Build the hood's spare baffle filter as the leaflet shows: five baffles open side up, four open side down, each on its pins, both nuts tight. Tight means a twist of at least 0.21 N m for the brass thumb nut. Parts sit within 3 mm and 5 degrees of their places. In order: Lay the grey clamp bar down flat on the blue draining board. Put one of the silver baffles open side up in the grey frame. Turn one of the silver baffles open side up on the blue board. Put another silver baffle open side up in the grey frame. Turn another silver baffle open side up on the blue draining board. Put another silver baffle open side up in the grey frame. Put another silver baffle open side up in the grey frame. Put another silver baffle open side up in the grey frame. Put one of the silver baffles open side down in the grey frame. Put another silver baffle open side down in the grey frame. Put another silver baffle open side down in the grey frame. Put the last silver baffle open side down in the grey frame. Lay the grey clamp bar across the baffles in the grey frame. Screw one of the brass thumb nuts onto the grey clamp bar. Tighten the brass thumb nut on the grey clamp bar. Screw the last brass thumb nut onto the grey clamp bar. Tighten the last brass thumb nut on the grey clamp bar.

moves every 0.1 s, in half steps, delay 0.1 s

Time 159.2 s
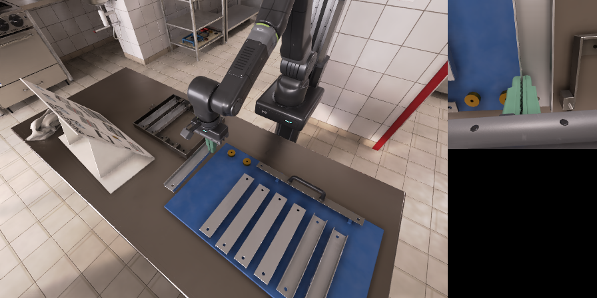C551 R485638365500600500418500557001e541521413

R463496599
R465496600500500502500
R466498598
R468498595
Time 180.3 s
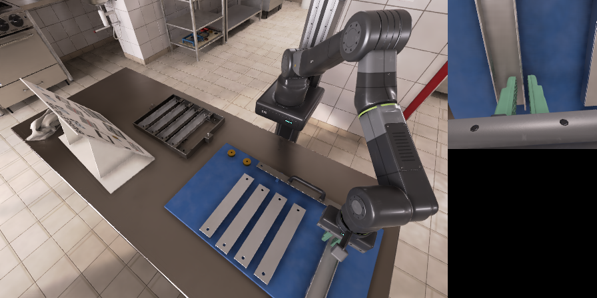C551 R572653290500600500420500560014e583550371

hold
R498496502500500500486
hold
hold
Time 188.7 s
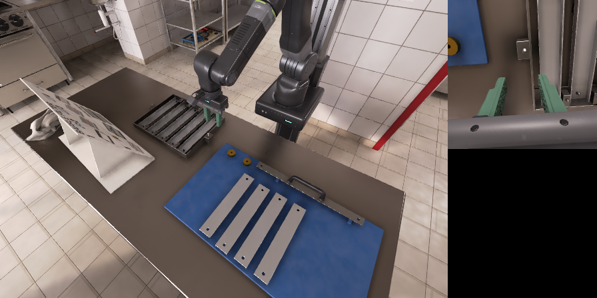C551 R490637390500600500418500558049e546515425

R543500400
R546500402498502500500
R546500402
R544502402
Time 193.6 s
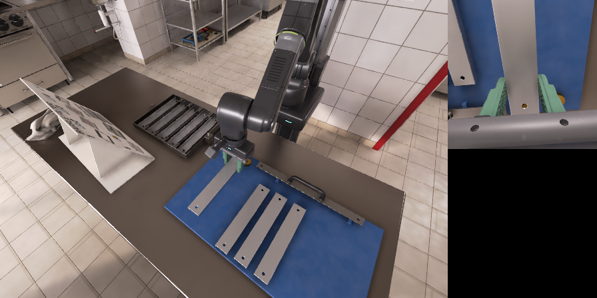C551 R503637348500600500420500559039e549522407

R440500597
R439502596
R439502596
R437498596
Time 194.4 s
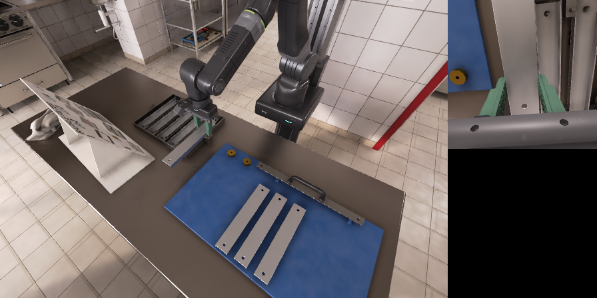C551 R475638390500600499419501559039e536518425

R435494594
R435496594
R438500592
R440502591
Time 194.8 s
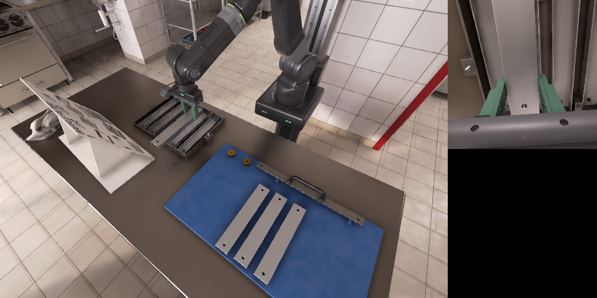C551 R461637410500600499419500558039e528520432

R443498595
R442496597
R443502593
R446512582
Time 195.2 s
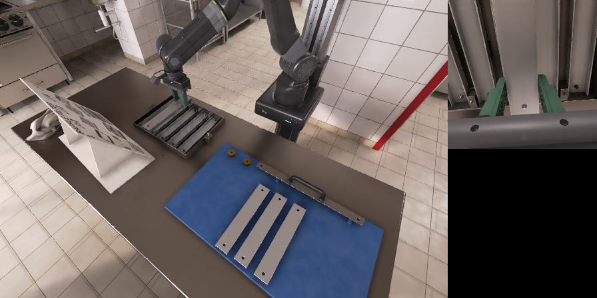C551 R448638431500600499419500558039e519523441

R462526558500498502500
R477532534
R493520514
R501506504500500500500
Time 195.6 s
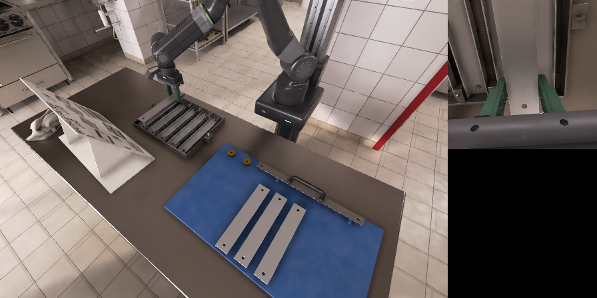C551 R440644442500600500418500557039e513527443

hold
hold
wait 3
R504496499
hold
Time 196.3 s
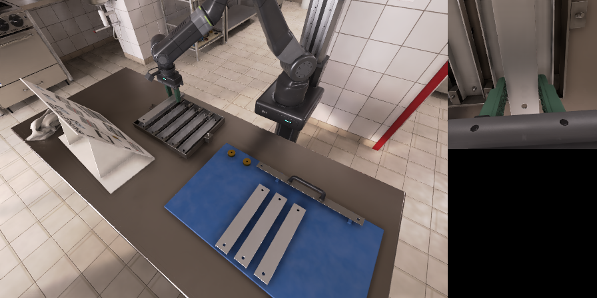C551 R440644442500600500418500557039e512527443

hold
R502498500
hold
R502508500
R500524500
R500534502
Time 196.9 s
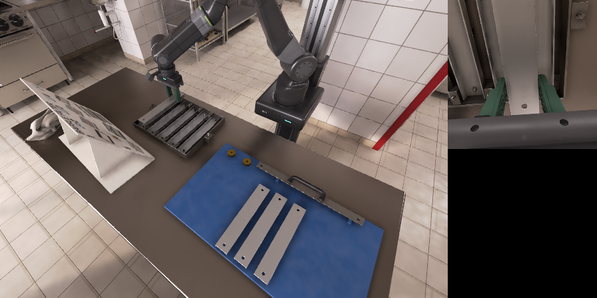C551 R440645441500600500418500557039e511528443

R500532502
R502524502
R504520501
R504514501
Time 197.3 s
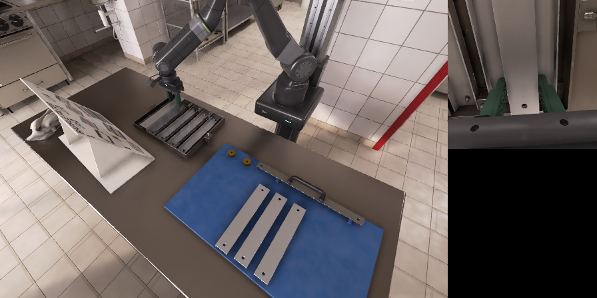C551 R440652442500600500418500557039e508531442

R502506500
hold
hold
R502500500500500500514
R502500500500500500507
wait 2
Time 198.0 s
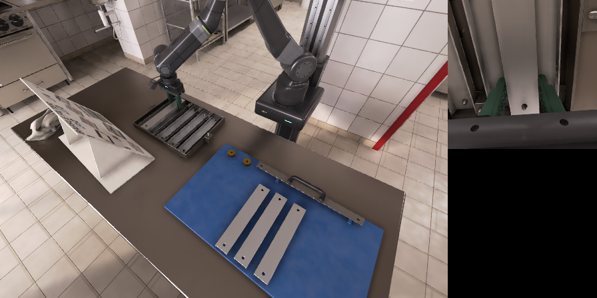C551 R440653442500600500418500557039e508531442

hold
hold
R504486499
R504468499
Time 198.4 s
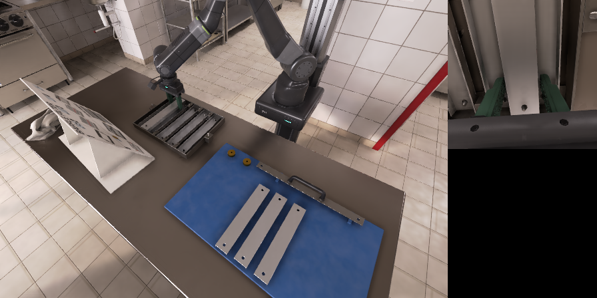C551 R440653442500600500418500557046e508531442

R510444490
R523426472
R540432450500500500506
R556460430
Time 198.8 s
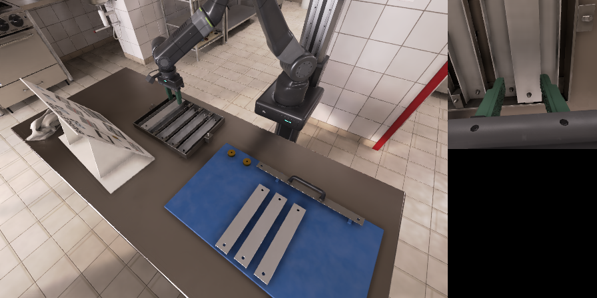C551 R443641437500600500418500557046e517524441

R563486416
R566498411
R566500411500502500506
R566500411500502500497
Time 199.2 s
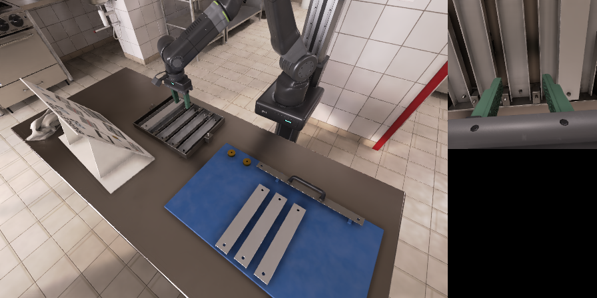C551 R456638419500600500418500557052e527520434

R566500411
R566498411
R567496413498500500507
R563496414
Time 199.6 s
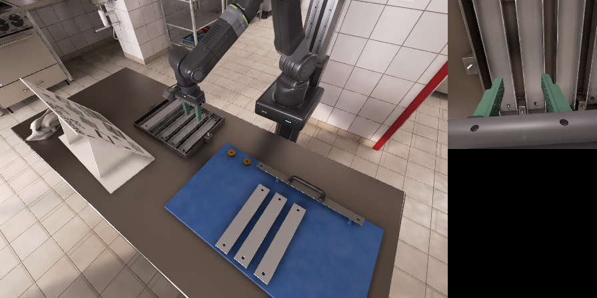C551 R470638400500600501419499558049e535518427

R563494414
R563494414
R565496416
R567496415500502498500
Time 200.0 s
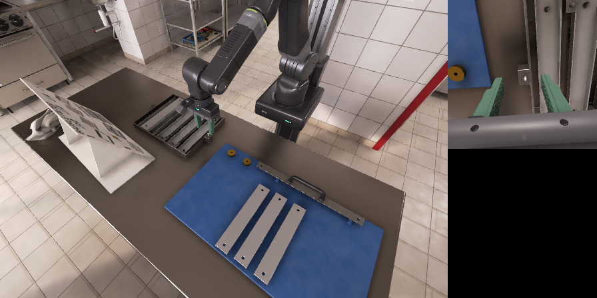C551 R483637381499600500419499558049e542518420

R567496413
R567498413
R567500413
R566498411
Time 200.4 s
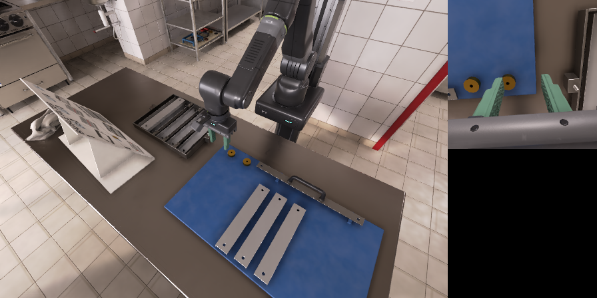C551 R498637362500600501419499559049e549519411

R566498411
R564500412
R562502412
R563502414
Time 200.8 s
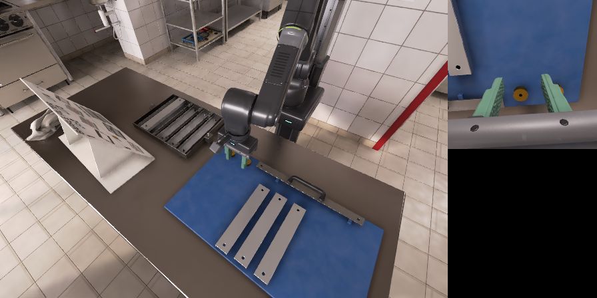C551 R512637343500600501419499559049e555523402

R560514419498502500500
R551536427
R539550444
R523548466
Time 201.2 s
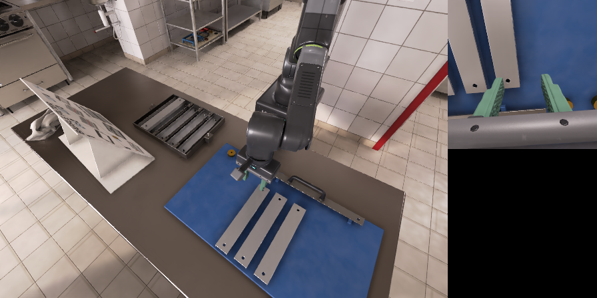C551 R524643326499600500420499560049e559531391

R511532487
R503514497
R500502502
hold
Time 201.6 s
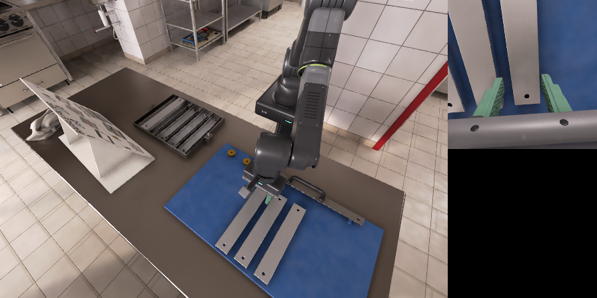C551 R526649322500600500420500560049e559533388

hold
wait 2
R497498505
hold
hold
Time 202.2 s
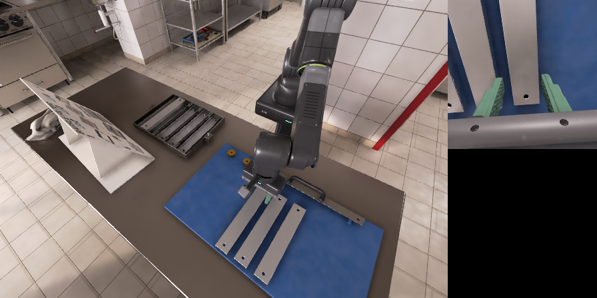C551 R526649323500600500420500560049e559533388

hold
R499510504
R497520507
R497526505
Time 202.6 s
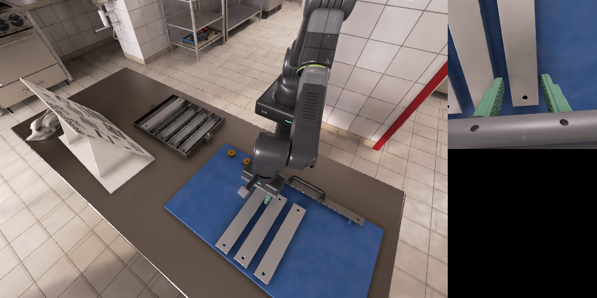C551 R525651323500600500420500560049e559534387

R498522500
R498514502
hold
hold
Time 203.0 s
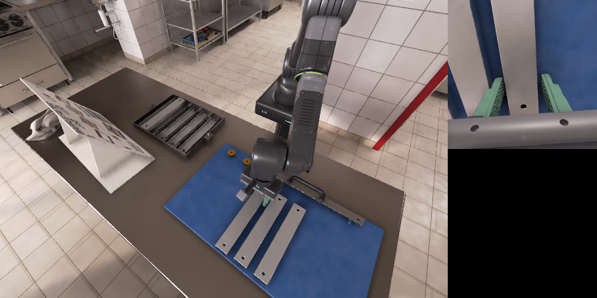C551 R525654323500600500420500560049e558535386

R500498502500500500460
R500498502500500500460
R500498502500500500460
R500498502500500500460
R500494502
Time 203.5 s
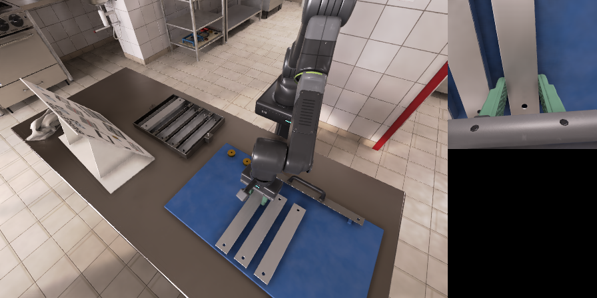C551 R525654323500600500420500560039e558535386

R500480502
R500462502
R500442502
R500430500
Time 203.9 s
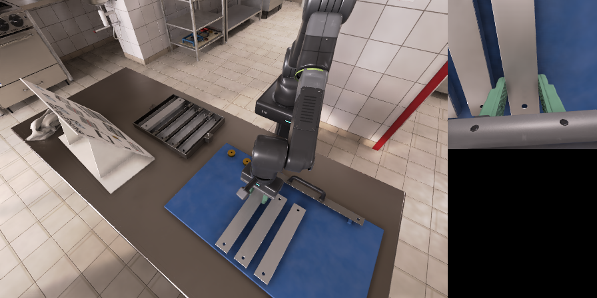C551 R525649323500600500420500560039e559532389

R500438502
R500456502
R498478502
hold
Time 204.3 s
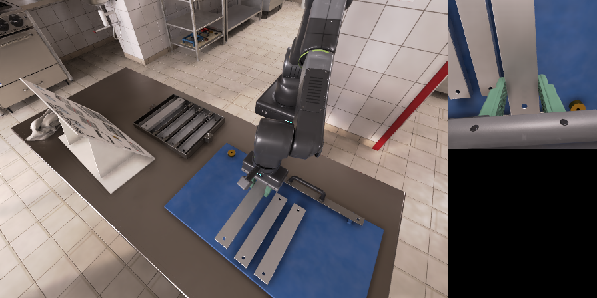C551 R525638323500600500420500560039e560529393

hold
R500498502
R499498506
R490498521
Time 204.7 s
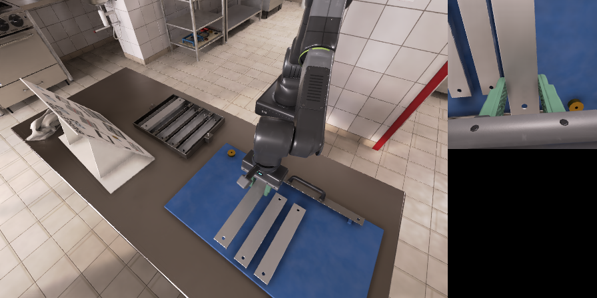C551 R525638323500600500420500560039e560529393

R476496540
R458496561
R448498577
R443500586500498500500
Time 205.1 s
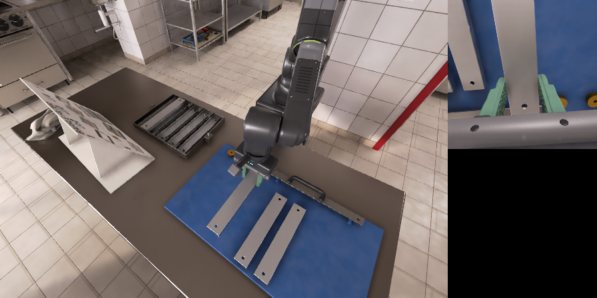C551 R517638335500600500420500560039e556525399

R442500589
R442500591
R442498591
R442496591
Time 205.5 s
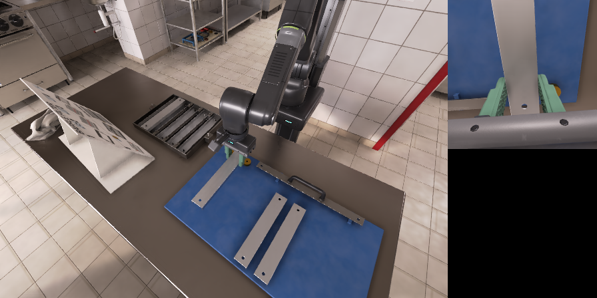C551 R504638354500600500419500559039e551520409

R444494590
R446496590
R446498588
R444498588
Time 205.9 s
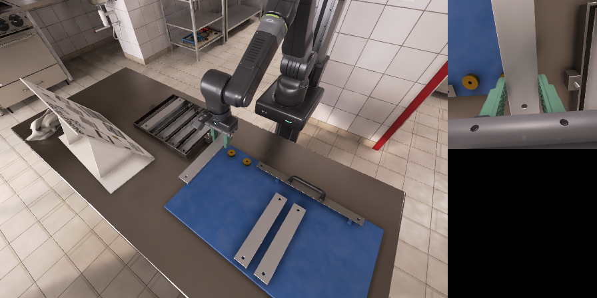C551 R492638373500600500419500559039e545517418

R444496588
R444496590
R442498591500498502500
R442500589
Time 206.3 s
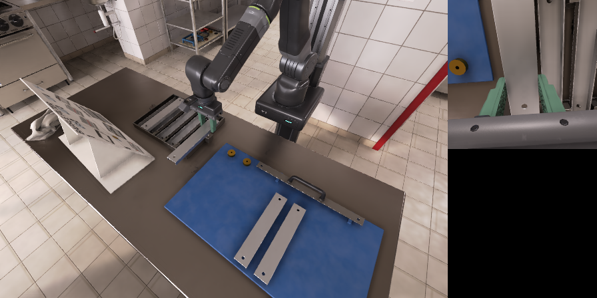C551 R479637392500600500419500558039e540516426

R442500589
R444500588
R444500590
R444500590
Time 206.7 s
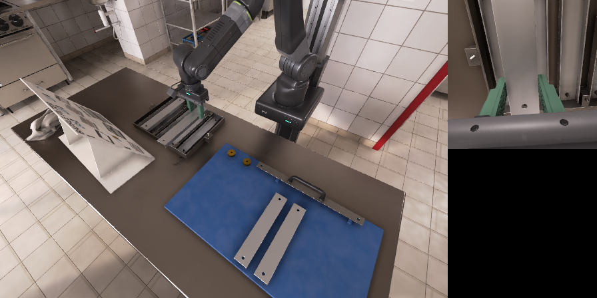C551 R467638412500600500419500558039e533517433

R446500588
R447508584
R451516574
R467526554
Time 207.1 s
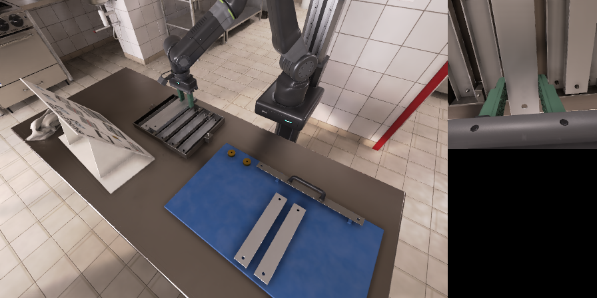C551 R455640430500600500419500558039e524520439

R482530531
R495520513
hold
hold
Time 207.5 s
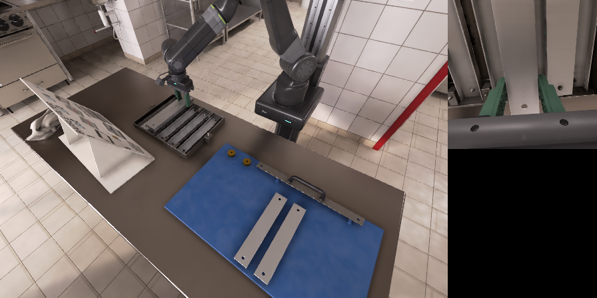C551 R452644434500600500419500558039e520522440

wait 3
R504498499
R505498497
hold
R504498499498498500500
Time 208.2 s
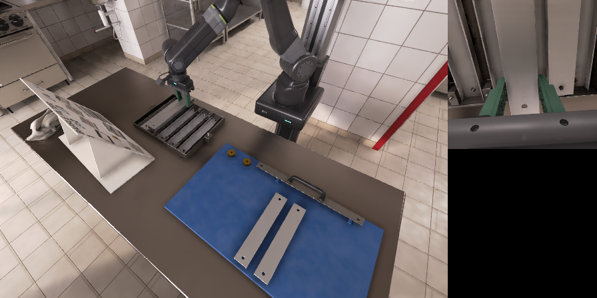C551 R452644433500600500419500558039e520522440

hold
R502496502500500500500
R502506500
R502524498
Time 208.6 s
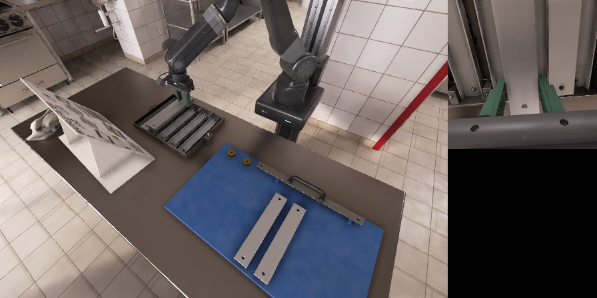C551 R452645433500600500418500558039e520523440

R502534498
R502528500
R504522499
R504520499
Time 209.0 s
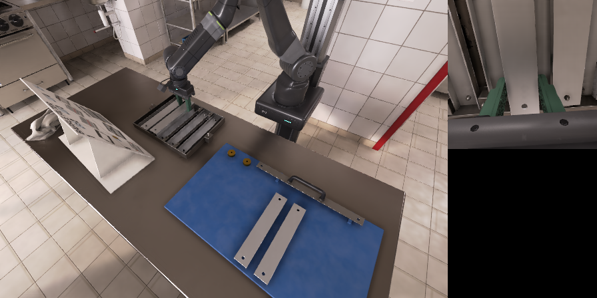C551 R452652433500600500418500558039e516525438

R504514499
R502506500
hold
hold
R502502500500498500515
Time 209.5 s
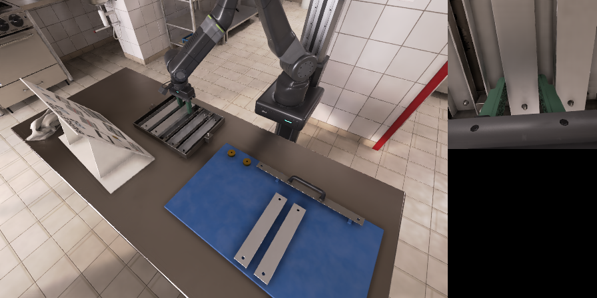C551 R452653433500600500418500558039e515526438

R502502500500498500507
hold
hold
hold
hold
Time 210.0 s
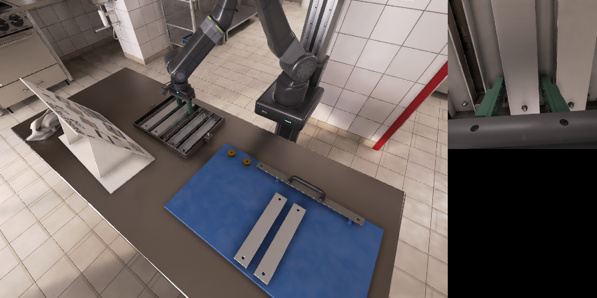C551 R452654433500600500418500557046e515527438

R502486502
R502464502
R510442492
R523426474
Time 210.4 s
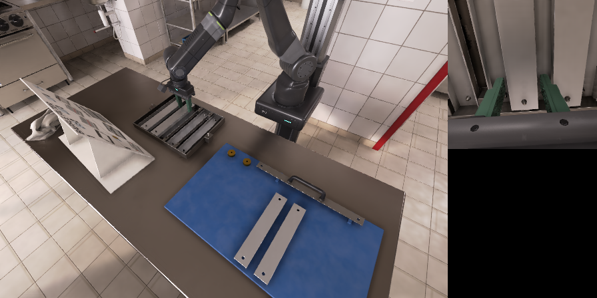C551 R453647432500600500418500557046e519523439

R538434451500502500505
R552460429
R561482417
R567492415
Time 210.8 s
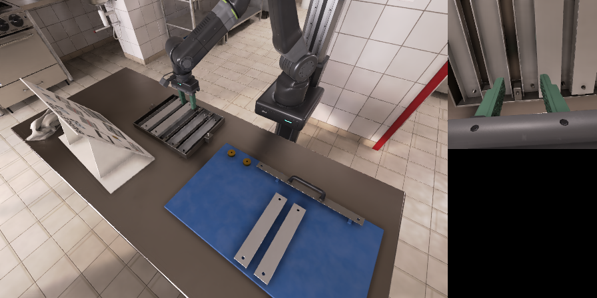C551 R463638418500600500418500558051e530518435

R568498417500500500497
R565500416
R564500412
R564498410
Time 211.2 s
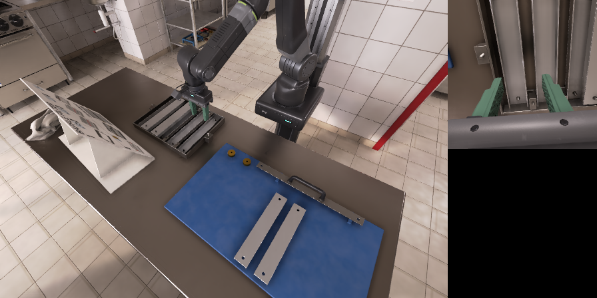C551 R477638400499600501418499558051e539516428

R566498409498500498500
R566500411
R566500411
R566498411
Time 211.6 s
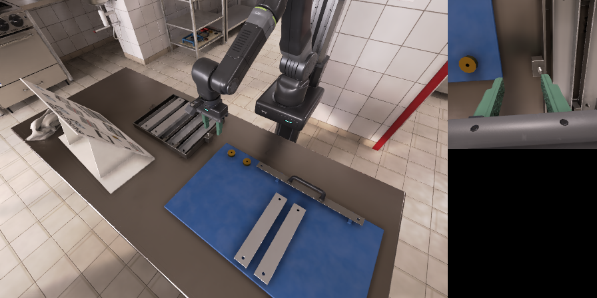C551 R491638380500600500418500558048e545516421

R566496411
R565498414498502500500
R565498414
R567498413
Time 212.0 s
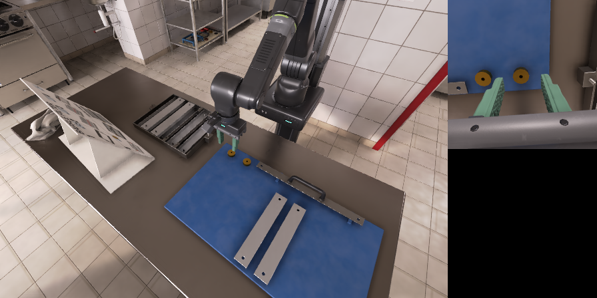C551 R505637361499600500419499559048e552518413

R567498413500500498500
R565500414
R563500416
R563500416
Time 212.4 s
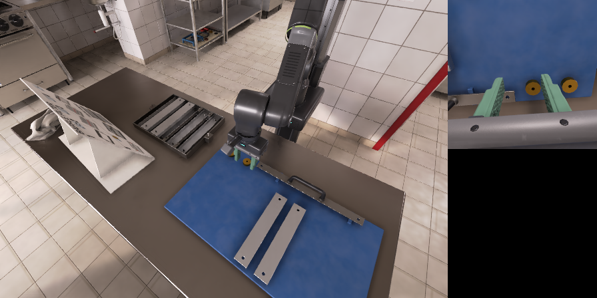C551 R519638342500600500419500559048e558522404

R563498416
R563500416
R560514421
R554536429
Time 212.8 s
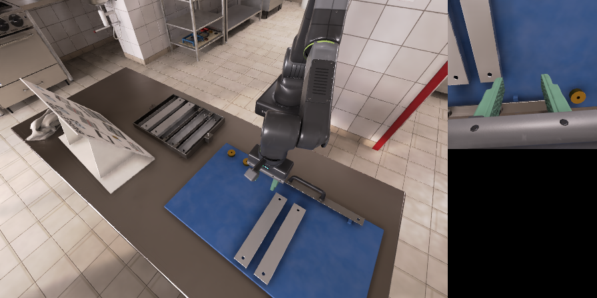C551 R532639324500600500419500559048e564528393

R541550446
R524548468
R510532488498502500500
hold
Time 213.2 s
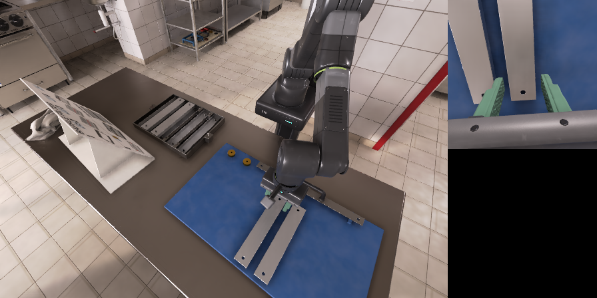C551 R538649315500600500419500559048e566535385

hold
hold
R498500502
hold
